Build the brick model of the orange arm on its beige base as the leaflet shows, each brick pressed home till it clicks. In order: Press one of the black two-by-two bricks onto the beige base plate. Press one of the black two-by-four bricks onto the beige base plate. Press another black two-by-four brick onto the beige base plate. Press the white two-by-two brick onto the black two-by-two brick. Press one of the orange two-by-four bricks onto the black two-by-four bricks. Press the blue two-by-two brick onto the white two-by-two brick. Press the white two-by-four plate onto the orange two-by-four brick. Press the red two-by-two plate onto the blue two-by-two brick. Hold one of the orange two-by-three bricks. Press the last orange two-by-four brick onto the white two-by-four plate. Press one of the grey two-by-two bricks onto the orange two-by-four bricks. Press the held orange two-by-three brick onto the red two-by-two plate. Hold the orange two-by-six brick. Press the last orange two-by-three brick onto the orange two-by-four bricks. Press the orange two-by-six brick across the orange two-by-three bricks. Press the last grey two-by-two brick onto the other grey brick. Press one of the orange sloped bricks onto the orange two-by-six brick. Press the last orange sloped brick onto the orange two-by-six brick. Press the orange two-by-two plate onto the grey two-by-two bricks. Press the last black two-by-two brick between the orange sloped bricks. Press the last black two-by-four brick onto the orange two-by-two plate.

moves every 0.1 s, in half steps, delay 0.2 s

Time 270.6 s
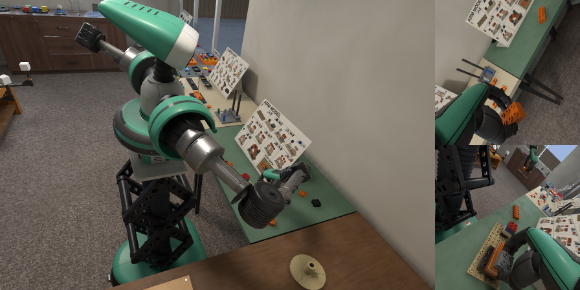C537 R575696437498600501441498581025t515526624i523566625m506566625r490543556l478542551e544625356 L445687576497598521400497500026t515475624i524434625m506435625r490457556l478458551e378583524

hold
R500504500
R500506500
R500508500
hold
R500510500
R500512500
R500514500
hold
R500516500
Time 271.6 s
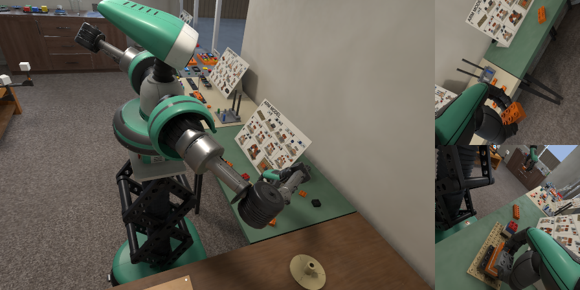C537 R575697437499600501441498581025t515525623i523565625m506566624r490543556l478542551e544625356 L445687576497598521400497500026t515475624i524434625m506435625r490457556l478458551e378583524

R502518500
R502520500
hold
R500522500498500500500
R500524500
hold
R504502501500500500500
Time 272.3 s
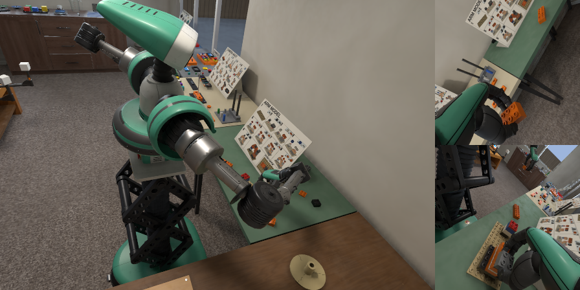C537 R575697437499600501441499581025t515525623i523565624m506565624r490543556l478542551e544625357 L445687576497598521400497500026t515475624i524434625m506435625r490457556l478458551e378583524

R502502500
hold
hold
hold
hold
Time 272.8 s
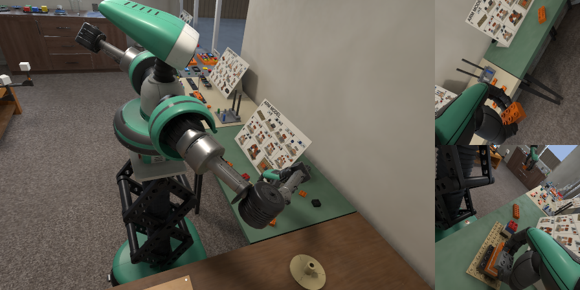C537 R575697437499600501441499581026t514525623i523565625m506566625r490543556l478542551e544625356 L445687576497598521400497500026t515475624i524434625m506435625r490457556l478458551e378583524

hold
R498504498t504530490
hold
R498506498
hold
R498508498
R500510498
hold
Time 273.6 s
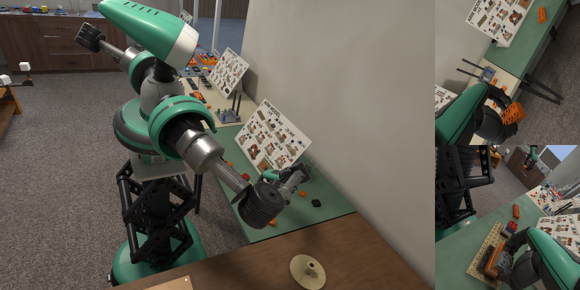C537 R575697437500600501441499581026t514525623i523565625m505566625r490543556l478542551e543625356 L445687576497598521400497500026t515475624i524434625m506435625r490457556l478458551e378583524

R499510496
R499512496
R500512498498500502500
R500512498
hold
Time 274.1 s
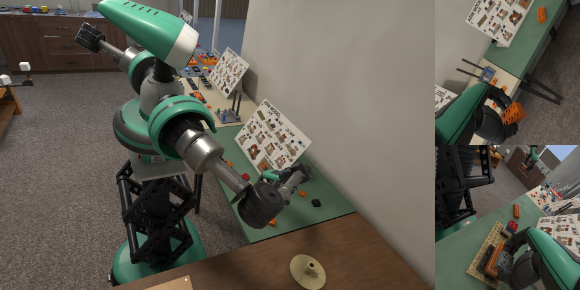C537 R575698437499600501441498581025t515525623i523565625m505566624r490543556l478542551e544626357 L445687576497598521400497500026t515475624i524434625m506435625r490457556l478458551e378583524

R500512498
hold
R502512498
R502514498
R500516498
hold
R499518496
hold
R499520496
R499522496
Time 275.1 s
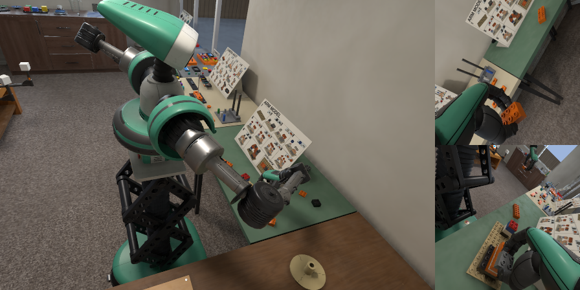C537 R575698437499600502441498581025t515524624i523565624m505565624r490543556l478542551e544626357 L445687576497598521400497500026t515475624i524434625m506435625r490457556l478458551e378583524

R497524497
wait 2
R499526496
hold
R497528497
hold
R499530494
hold
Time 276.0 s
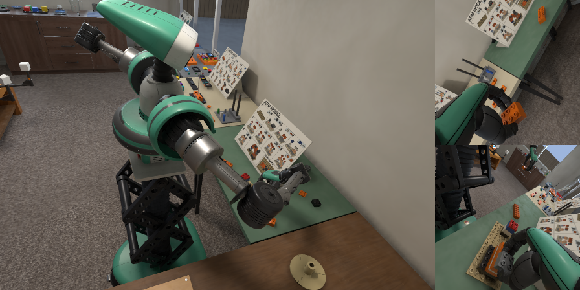C537 R575698437499600502441497581025t515524624i523565624m505565624r490543556l478542551e544626357 L445687576497598521400497500026t515475624i524434625m506435625r490457556l478458551e378583524

hold
Li497516495m500514495
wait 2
R499524494
R499516494
R499508494
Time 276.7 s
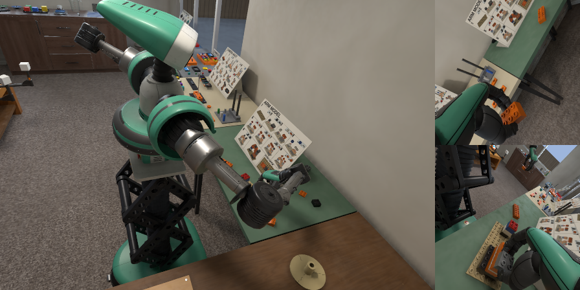C537 R575698437499600502441497581025t515524624i523565624m505565624r490543556l478542551e544626357 L445687576497598521400497500026t515475624i522434625m506435626r490457556l478458551e378583524

R499502496
R499500496
hold
hold
hold
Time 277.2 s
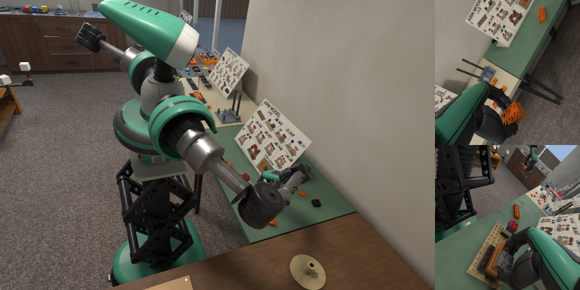C537 R575698437498600501441498581026t515525624i523565625m505566625r490543556l478542551e543626356 L446687576497598521400497500026t515475624i522434625m506435626r490457556l478458551e378583524

Rt502523493i499489497m500490496
Rt501508498i500496499m500496499
Rt500499500i500501500m500501500
Rt500499500i500501500m500501500
Rt500499500i500502500m500502500
Rt500498500i500502500m500502500
Rt500495500i500506500m500507500r500499501l500499501
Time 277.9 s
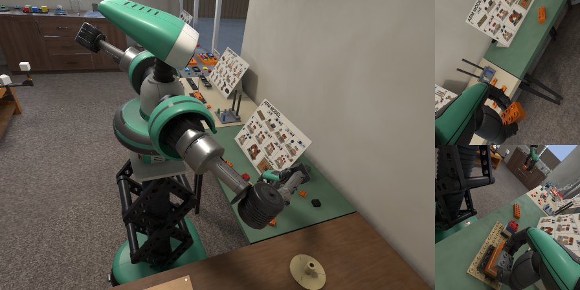C537 R575698436498600501441498581030t515522624i524568625m506568625r490543556l478542551e543626356 L445687576497598521400497500026t515475624i522434625m506435626r490457556l478458551e378583524

Rt500491500i500513500m500513500r500499502l501497503
Rt500493500i500514500m500514500r500498506l501498505
Ri500510500m501511500r500499504l501499503
Ri500501501m501503501r501497504l500501504
Rt500500501m500497501r500499505l500499504
Ri500498501
